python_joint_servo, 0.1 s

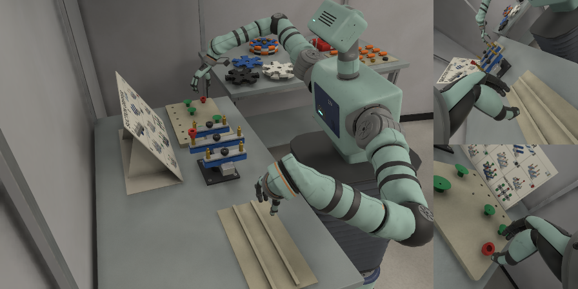R joints 108 111 -109 102 126 -45 -6, 491 -464 70, 0 0 -100, 94 34 0, 40, tips 13 13 104, 18 66 106, 4 66 106. L joints 39 82 -1 99 157 -115 -14, 442 355 140, 1 0 -100, -13 99 0, 36, tips 13 -15 104, 18 -64 105, 3 -63 105. Torso joints 180. Base. Camera 656 911 750, -13 -80 -58, -98 18 -3
right.servo_j([1.887, 1.933, -1.904, 1.788, 2.205, -0.788, -0.102])
right.gripper.move(0.040)
right.move_thumb(0.013, 0.013, 0.104)
right.move_index(0.018, 0.066, 0.106)
right.move_middle(0.004, 0.066, 0.106)
left.servo_j([0.678, 1.427, -0.015, 1.730, 2.743, -2.007, -0.251])
left.gripper.move(0.036)
left.move_thumb(0.013, -0.015, 0.104)
left.move_index(0.018, -0.064, 0.105)
left.move_middle(0.003, -0.063, 0.105)
torso.move(0.180)
base.move(0.000, 0.000, 0.000)

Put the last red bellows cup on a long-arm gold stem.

right.servo_j([1.855, 1.921, -1.920, 1.795, 2.187, -0.726, -0.124])
right.move_thumb(0.013, 0.013, 0.105)
right.move_index(0.018, 0.066, 0.105)
